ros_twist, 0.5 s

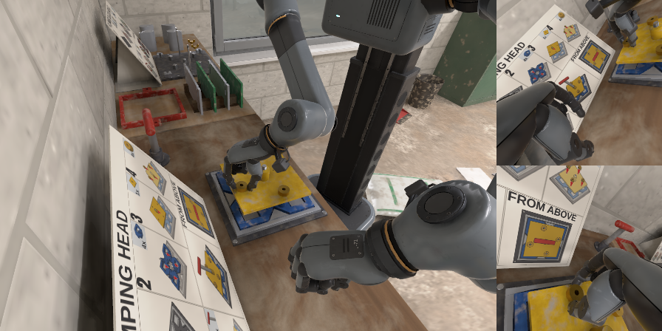R 607 58 863, 0 -1 -100, 45 -89 1, 11, tips 16 27 123, 25 65 125, 6 45 63, -14 43 57. L 686 328 915, 0 0 -100, -57 82 0, 24, tips 17 -19 124, 26 -74 125, 6 -44 75, -13 -41 66. Camera 906 402 1324, -51 -55 -66, -75 66 2

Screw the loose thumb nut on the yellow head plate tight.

right_twist: {linear: {x: 0.006, y: -0.001, z: 0.000}, angular: {x: 0.01, y: 0.00, z: 1.78}}
right_gripper: {position: 0.019}
right_thumb: {thumb_x: 0.000, thumb_y: -0.019, thumb_z: 0.000}
right_index: {index_x: 0.002, index_y: 0.019, index_z: 0.001}
right_middle: {middle_x: 0.000, middle_y: -0.002, middle_z: 0.006}
right_ring: {ring_x: 0.000, ring_y: -0.005, ring_z: 0.006}
left_twist: {linear: {x: 0.000, y: 0.001, z: 0.000}, angular: {x: 0.00, y: 0.00, z: 0.00}}
left_gripper: {position: 0.024}
left_thumb: {thumb_x: 0.000, thumb_y: 0.000, thumb_z: 0.000}
left_index: {index_x: 0.000, index_y: 0.000, index_z: 0.000}
left_middle: {middle_x: 0.000, middle_y: 0.000, middle_z: 0.000}
left_ring: {ring_x: 0.000, ring_y: 0.000, ring_z: 0.000}
